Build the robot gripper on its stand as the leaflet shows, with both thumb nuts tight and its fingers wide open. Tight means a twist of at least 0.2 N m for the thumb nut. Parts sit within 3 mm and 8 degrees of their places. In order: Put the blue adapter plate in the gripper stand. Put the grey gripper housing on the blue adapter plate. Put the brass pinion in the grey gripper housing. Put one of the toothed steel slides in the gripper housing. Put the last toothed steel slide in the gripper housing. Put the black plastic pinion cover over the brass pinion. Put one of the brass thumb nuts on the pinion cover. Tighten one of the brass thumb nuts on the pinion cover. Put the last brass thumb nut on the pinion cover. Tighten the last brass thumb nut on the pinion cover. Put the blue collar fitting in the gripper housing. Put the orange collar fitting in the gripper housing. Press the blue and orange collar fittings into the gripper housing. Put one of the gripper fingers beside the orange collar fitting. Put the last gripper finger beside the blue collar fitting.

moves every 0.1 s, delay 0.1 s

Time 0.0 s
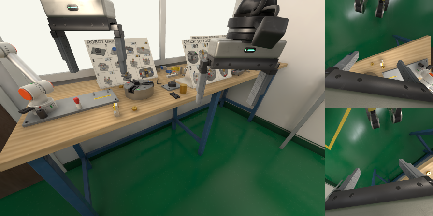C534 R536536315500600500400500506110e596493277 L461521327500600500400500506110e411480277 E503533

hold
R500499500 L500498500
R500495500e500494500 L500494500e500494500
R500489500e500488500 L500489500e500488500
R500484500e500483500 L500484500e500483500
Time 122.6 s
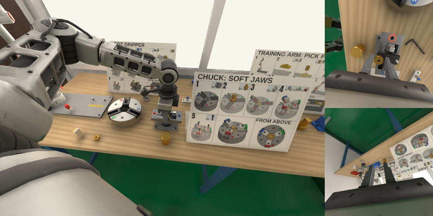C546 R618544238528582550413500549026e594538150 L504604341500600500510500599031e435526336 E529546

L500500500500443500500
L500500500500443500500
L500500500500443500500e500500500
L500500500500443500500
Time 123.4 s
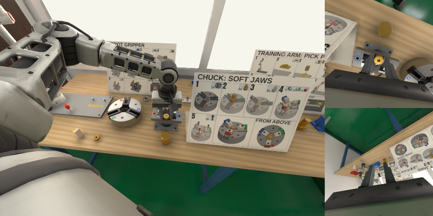C546 R618544238528582550413500549026e594538150 L503604341500600500400500492031e435526336 E529546

L500500500500443500500
L500500500500447499500e501500500
L500501500500467500500
L500500500500488500500
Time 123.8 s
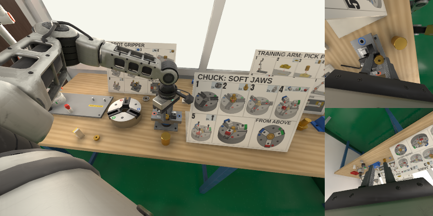C546 R618544238528582550413500549026e594538150 L503604341500600500440500420031e435526336 E529546

hold
hold
L500500500500523500468
L500500500500546500500
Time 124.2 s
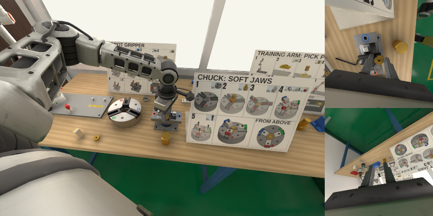C546 R618544238528582550413500549026e594538150 L503604341500600500449500414031e435526336 E529546

L500500500500553500500e501499500
L500500500500553500500
L500500500500553500500
L500500500500553500500e501498500
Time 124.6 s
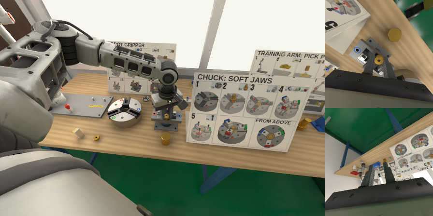C546 R618544238528582550413500549026e594538150 L503604341500600500404500471023e435526336 E529546

L500500500500553500500
L500500500500553500500
L500500500500553500500e500500500
L500500500500553500500
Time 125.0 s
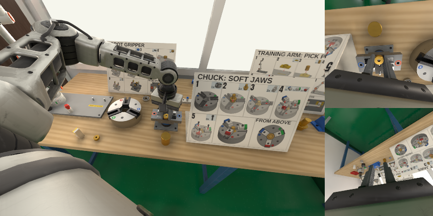C546 R618544238528582550413500549026e594538150 L504604341500600500413500550023e435526336 E529546

L500500500500553500500
L500500500500553500500e501498500
L500500500500554501500
L500500500500554501500
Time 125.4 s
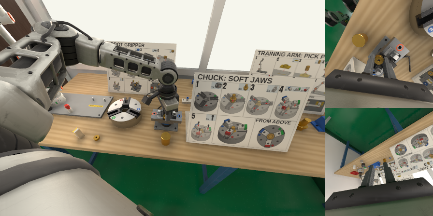C546 R618544238528582550413500549026e594538150 L504604341500600500477500597023e435526336 E529546

L499500500500553500500e501500500
L499500501500553500500
L500500501500553500500
L500500501500553500500e501498500
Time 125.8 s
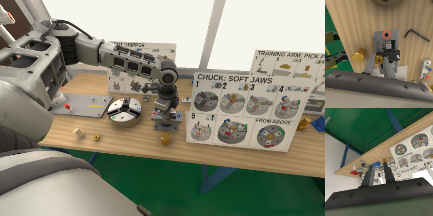C546 R618544238528582550413500549026e594538150 L503604341500600500556500583023e435526336 E529546

L500500501500553500500
L500500501500553500500
L500500501500553500500e500498500
L500500500500550500500
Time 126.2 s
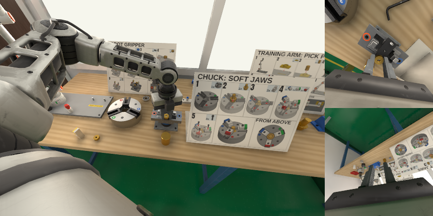C546 R618544238528582550413500549026e594538150 L503604341500600500598500518024e435526336 E529546

L500500499500532500500
hold
L500500500
L500500500500502500500
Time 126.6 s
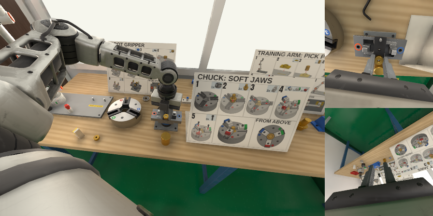C546 R618544238528582550413500549026e594538150 L503604341500600500596500471023e435526336 E529546

hold
L500500500500502500510
L500500500500502500508
hold
hold
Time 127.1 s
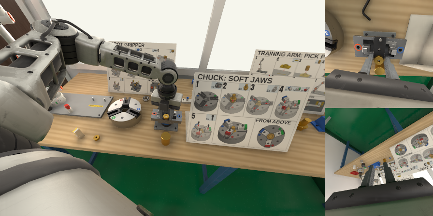C546 R618544238528582550413500549026e594538150 L503604341500600500595500470031e435526336 E529546

L500499500
L500496500
L498491500500498500500
L491475498500491500500
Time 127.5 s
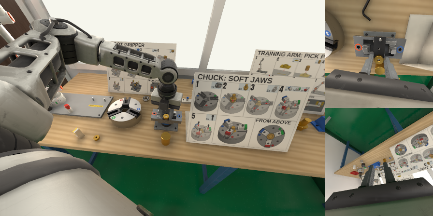C546 R618544238528582550413500549026e594538150 L503603341500600500595500470031e435525335 E529546

L482462496500482500500
L470470495500471500500e469488488
L462485493500463500500e462494484
L459495492500459500500e460501481
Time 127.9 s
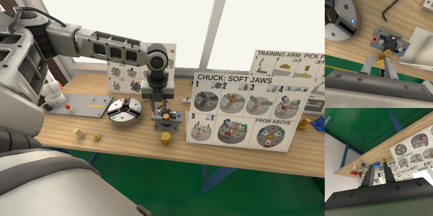C546 R618544238528582550413500549026e594538150 L493590339500600500600500504031e425521332 E529546

L458500492500458500500e460505478
L458504492499459501500
L458507492499459501500
L458509492500459500500
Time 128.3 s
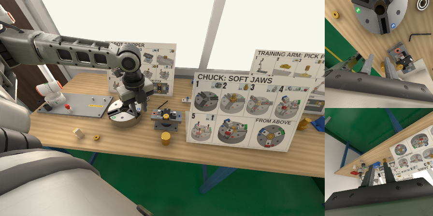C546 R618544238528582550413500549026e594538150 L475591336500600500578500563031e407522322 E529546

L458509492500459500500
L459508492500459501500
L459508492500459501500
L459509492500459500500
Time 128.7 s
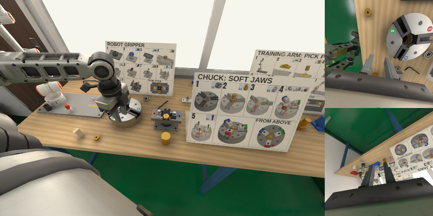C546 R618544238527582550413500549026e594538150 L456594332500600501525499597031e391530307 E529546

L458511492500459500500
L458520492499459500500e484516457
L459531492499459500500
L459538493500459500500
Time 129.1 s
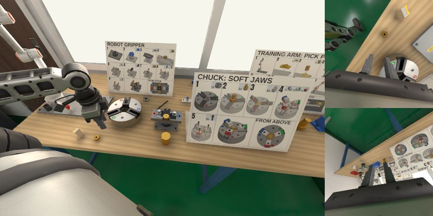C546 R618544238527582550413500549026e594538150 L437602329501600500462500593031e381536287 E529546

L461537493500462501500e493506468
L476522495500477501500
hold
L500500500500499500500
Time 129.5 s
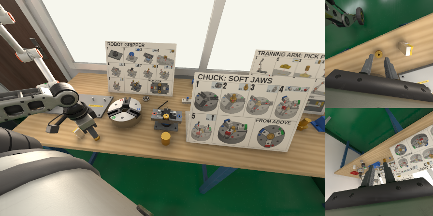C546 R618544238528582550413500549026e594538150 L424614326500600500426500567031e378539275 E529546

hold
L500501500500498500511
L500508500500486500500e501496506
L501514500500475500500e500489510
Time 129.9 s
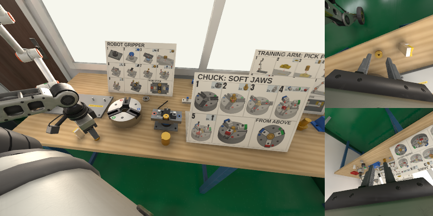C546 R618544238528582550413500549026e594538150 L424615326500600500423500564042e378539274 E529546

L501510500500482500500e501492509
L500504500500494500500e501496505
L500510500e501494508
L500517500e503493514
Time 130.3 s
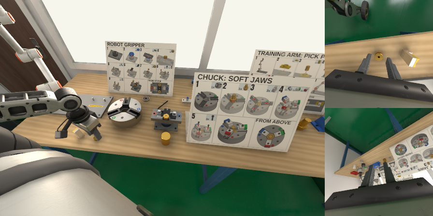C546 R618544238528582550413500549026e594538150 L424619326500600500411500546042e378536278 E529546

L500513500
hold
hold
hold
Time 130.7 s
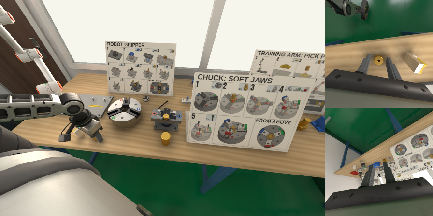C546 R618544238528582550413500549026e594538150 L424624326500600500411500546042e379534282 E529546

L500500500500500500460
L500500500500500500460
L500500500500500500460
L500500500500500500490
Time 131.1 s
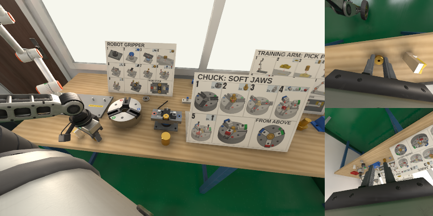C546 R618544238528582550413500549026e594538150 L424624326500600500411500546023e379534282 E529546

L500500500500500500490
L500500500500500500490
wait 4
L500496500
L502489501
L512472504500496500500
L524457509500492500500
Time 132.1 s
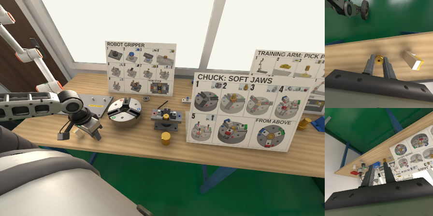C546 R618544238528582550413500549026e594538150 L425620326500600500411500545023e379534281 E529546

L538458513500488501500
L549466517500485500500
L555474520500483500500
L558480520500482500500
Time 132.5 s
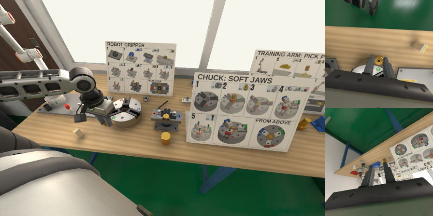C546 R618544238528582550413500549026e594538150 L443603333500600501404500527023e382533292 E529546

L560485520500481499500
L560487521500480499500e546485552
L560488521500481499500e552483547
L560490522500481499500
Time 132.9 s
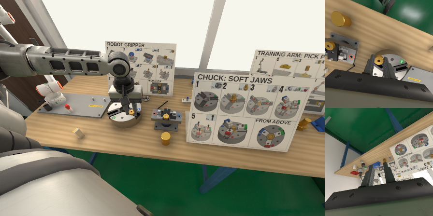C546 R618544238528582550413500549026e594538150 L470596342500600500400500497023e400528317 E529546

L560496521500481500500
L560503520501481500500
L553512518501483499500
L542518515501487499500
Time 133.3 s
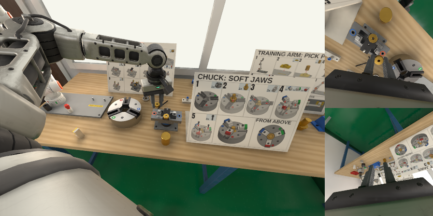C546 R618544238528582549413500549026e594538150 L497595351499600500405499469023e425524333 E529546

L523514509501493499500
L507505503
hold
L498500500500500500500
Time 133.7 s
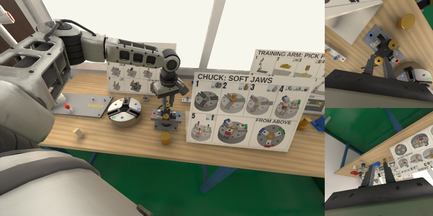C546 R618544238528582550413500549026e594538150 L505600354500600501408501460023e438526336 E529546

hold
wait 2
L499501500
hold
hold
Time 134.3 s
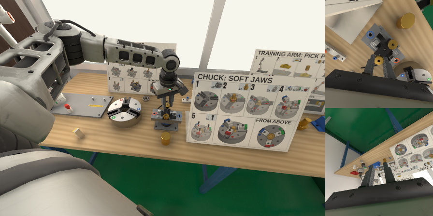C546 R618544238528582550413500549026e594538150 L505600354500600500408500460023e437526336 E529546

hold
L501501500
L502502500
L501504499
L500506499
L500506500
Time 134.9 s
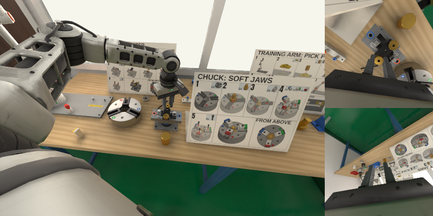C546 R618544238528582550413500549026e594538150 L505601353500600500408500460023e438527336 E529546

L500505500
L500503500
hold
hold
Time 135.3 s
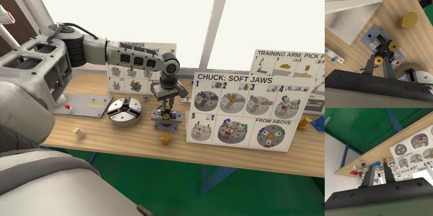C546 R618544238528582550413500549026e594538151 L505603354500600500408500460023e438528336 E529546

L500502500500525500500e500499500
L499502500500550500500
L499502500500557500500e500500500
L499502500500558501500
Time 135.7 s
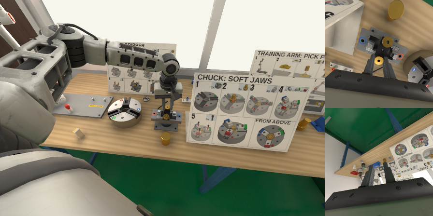C546 R618544238528582550413500549026e594538150 L505603354501600500400501507023e438528336 E529546

L499502500500559501500
L499501500500559500500e500501500
L499501500500559500500
L499501500500558501500e501499500
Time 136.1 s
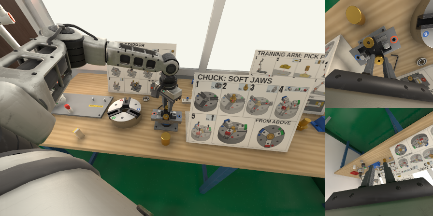C546 R618544238528582550413500549026e594538150 L505603353501600500443500582023e438528336 E529546

L499501500500558501500
L499501500500558500500
L499501500500558500500e500500500
L499501500500558500500
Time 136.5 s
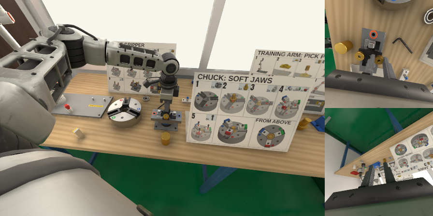C546 R618544238528582550413500549026e594538150 L505603354500600500528500596023e437529336 E529546

L500501500500558500500
L500501500500554500500e501499500
L500501500500534500500
hold
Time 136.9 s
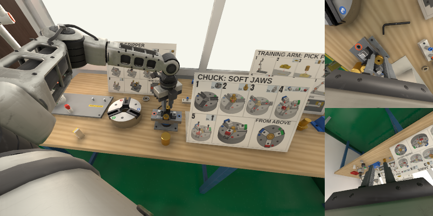C546 R618544238528582550413500549026e594538150 L505603354500600500589500546023e438529336 E529546

hold
L499501500500500500500
hold
L500501500500496500510
L500501500500475500508
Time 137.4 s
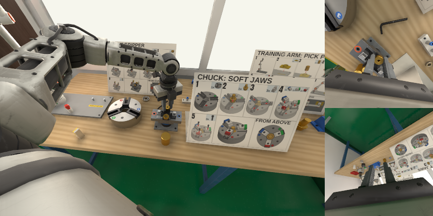C546 R618544238528582550413500549026e594538150 L505603354500600500591500542026e438528336 E529546

L500500500500453500500
L500499500500444500500e501497500
L501500500501443500500
L501500500501443500500
